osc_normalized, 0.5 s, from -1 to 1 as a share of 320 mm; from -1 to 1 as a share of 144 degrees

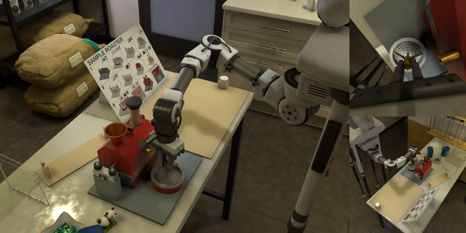R 544 321 100, 0 0 -100, 99 -14 0, 19. Base. Camera 73 991 947, 43 -66 -62, -84 -55 0

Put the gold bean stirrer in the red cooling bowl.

[0.001, -0.001, -0.030, 0.000, 0.000, 0.000, 1.00, 0.000, 0.000, 0.000]
